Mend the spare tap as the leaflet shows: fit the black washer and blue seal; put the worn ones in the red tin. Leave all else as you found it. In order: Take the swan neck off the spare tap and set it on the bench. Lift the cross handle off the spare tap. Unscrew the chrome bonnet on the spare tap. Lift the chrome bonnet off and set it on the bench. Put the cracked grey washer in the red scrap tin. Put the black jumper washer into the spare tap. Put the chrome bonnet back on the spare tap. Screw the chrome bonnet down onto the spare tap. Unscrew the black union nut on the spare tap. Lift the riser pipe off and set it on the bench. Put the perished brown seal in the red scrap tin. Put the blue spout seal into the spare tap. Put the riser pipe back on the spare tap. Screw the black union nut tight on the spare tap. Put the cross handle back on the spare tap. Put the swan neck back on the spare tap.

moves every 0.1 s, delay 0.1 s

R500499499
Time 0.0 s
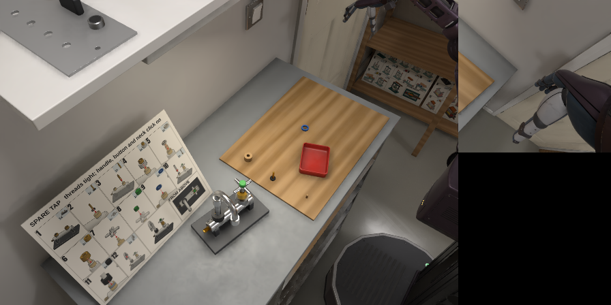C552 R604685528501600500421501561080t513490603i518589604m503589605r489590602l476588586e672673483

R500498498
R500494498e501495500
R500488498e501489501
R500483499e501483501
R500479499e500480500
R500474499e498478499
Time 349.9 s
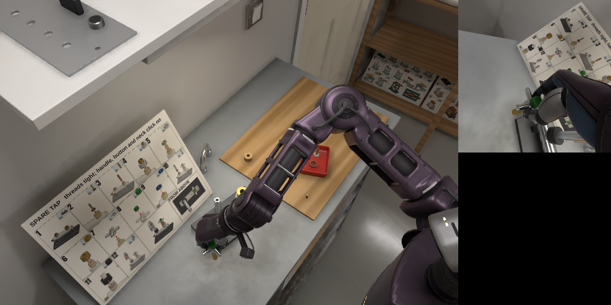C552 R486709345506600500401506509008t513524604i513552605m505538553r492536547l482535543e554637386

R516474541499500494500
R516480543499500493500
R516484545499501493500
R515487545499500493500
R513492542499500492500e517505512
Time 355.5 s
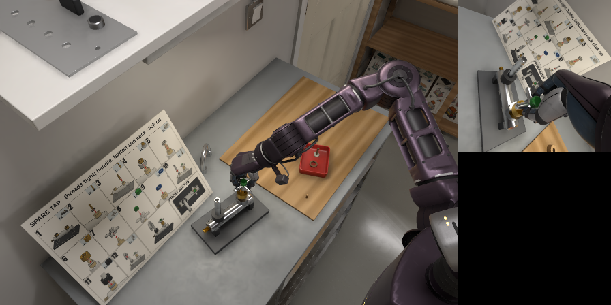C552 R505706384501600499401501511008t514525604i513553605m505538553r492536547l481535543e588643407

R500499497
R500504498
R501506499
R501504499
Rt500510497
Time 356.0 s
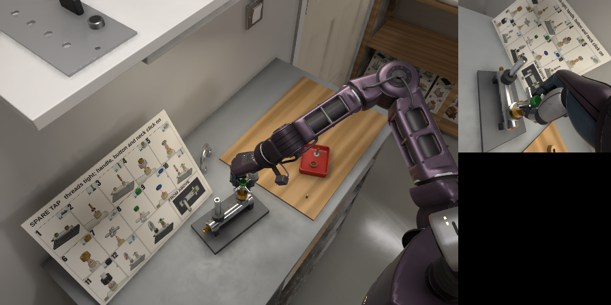C552 R504706384501600499401501510008t514525604i513553605m505538553r492536547l481535543e588643407

hold
hold
hold
R500498499
R500495498
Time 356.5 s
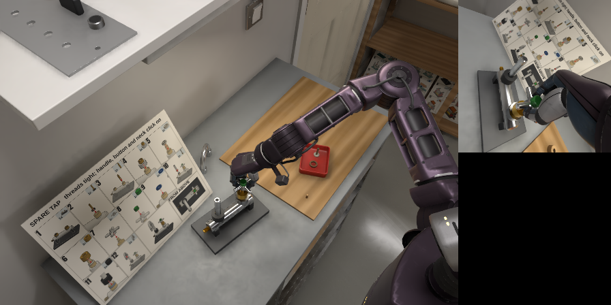C552 R504706384501600499401501511008t513525604i513553605m505538553r492536547l481535543e588643408

hold
R501500499
R501503499
R500505498
R500504498
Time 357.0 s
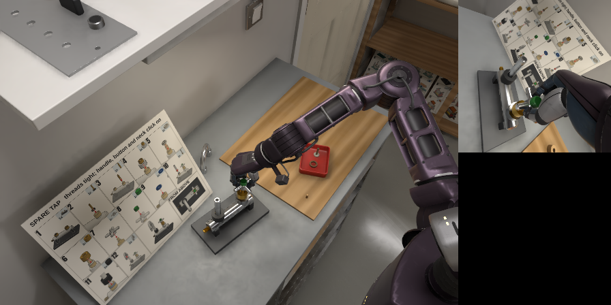C552 R505706384501600499401501511008t513525604i513553605m505538553r492536547l481535543e588643408

hold
hold
R500503499t500504499i500494499
R500504499t500499500i500499500
Rt500498500i500502500
Rt500496500i500504500
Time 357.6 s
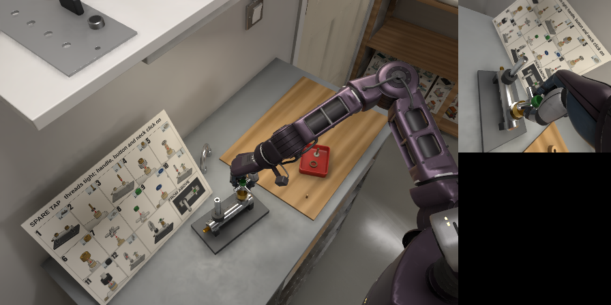C552 R504707384501600499401501511009t513524604i513554606m505538553r492536547l481535543e587643408

Rt500493500i500508499m500500502r500500501l500500501
Rm500497505r500497503l501498503
Rt500497500i500504500m500499506r500498505l501498505
Rm500499507r500499503l500499502
Rm500501505r500500502l501498503
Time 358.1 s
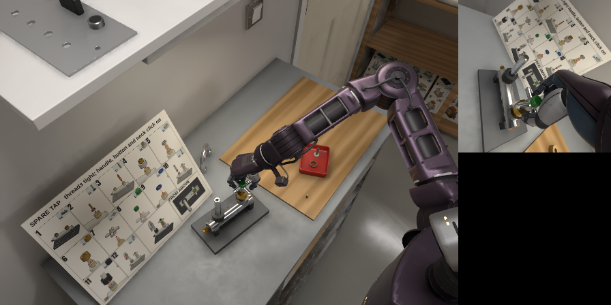C552 R504708384501600499401501511019t513517604i513562605m505536558r492534551l482534546e587644408

Rr500499502l501499502
R500497498r500500502
R500488499r500500502l500500501
R500478500l500500501e505487496
R499474502r500500502l500500501
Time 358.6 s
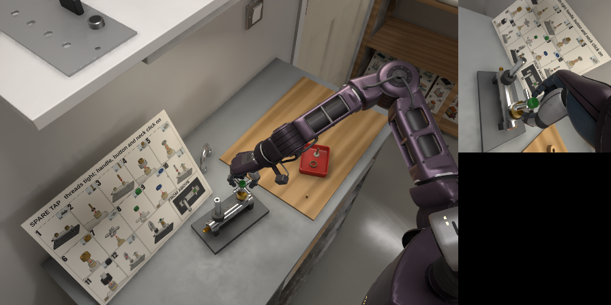C552 R504704384501600499401501511019t513517604i513562606m505537562r492533554l482532549e588643407

R496476507501502500500
R489489522501506500500
R481502536500509500500
R476512543500511500500l500500501
R473517545501512500500e479513499
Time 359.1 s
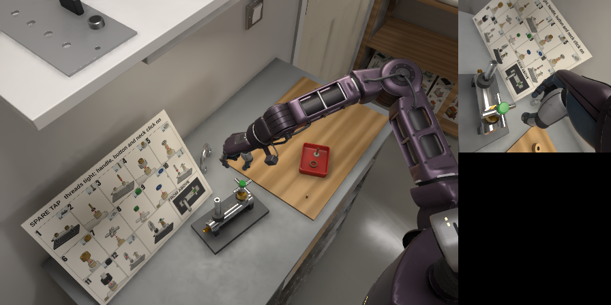C552 R499698395501600499402501520019t513517604i513562606m505537562r492533555l482532550e587640406

R472519543501512500500e474514497
R471519540501512501500e471517495
R470518538501513501500
R470517538501513501500
R475517532501512501500
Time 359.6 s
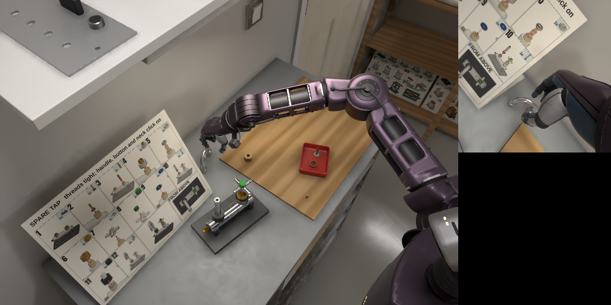C552 R483708418501600499409502541019t513517604i513562606m505537562r492533556l482532550e573649404

R482517524502510500500
R491511513
R497504504501502501500
hold
hold
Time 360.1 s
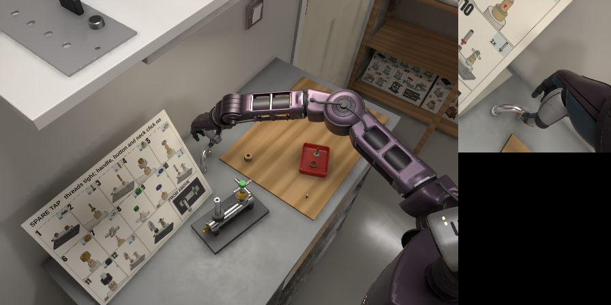C552 R477714427501600500414501551019t513517604i513562606m505537562r492533556l482532550e562657400

R500499498
Rt500497501i500504501m500500504
Rt500489502i502513501m499503519
Rt500479501i504521500m498522537
Rt500477498i505520498m499544537
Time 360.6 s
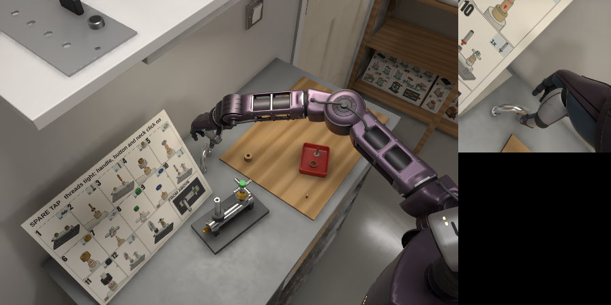C552 R477714427501600500414500551039t512506606i515575607m504541584r492533556l482532550e563657400

Rt500483497i505514497m500547521
Rm502530505
Rm502514499
Rm501506500
Rm500503500
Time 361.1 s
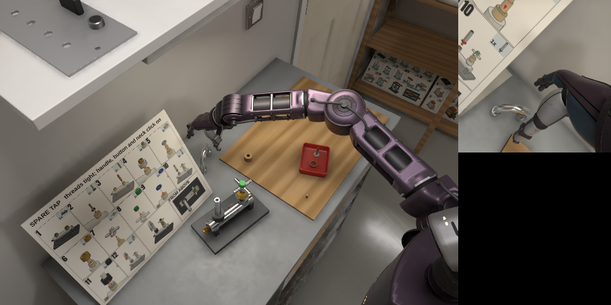C552 R477714427501600500414500551080t512490603i520589604m505588605r492533556l482532550e563657400

hold
Rt500505501i500493501m500494500
R500502499t500512501i500484501m500488500
R499505498t500515501i500485501m500488500
R499507498t500513500i500487500m500488500
R500507498t500512500i500488500m500488500
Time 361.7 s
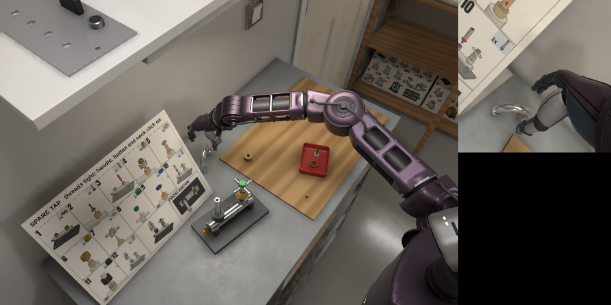C552 R477715427501600500414500551061t513502605i520574605m505578605r492533556l482532550e562658400

R500506498t500513500i500488500m500488500
R500506498500499500500t500511500i500495500m500488500
R500509498t500504500i500496500m500495500
R500512499t500503500m500496500
R501514499m500499500l500500499
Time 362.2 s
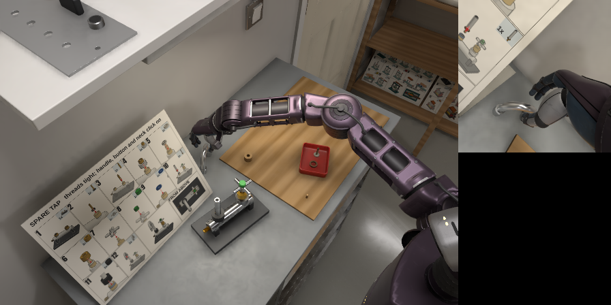C552 R477720427501600500414501551033t512516605i520561605m505562605r492533556l482532550e562660400

R501515498t501507499i500496499m500496499r500500498l500500498
R501509498t500502500i500499500m500499500r500501500l500501500
Rt500499500i500501500l500500501
Rt500498500r500500501
hold
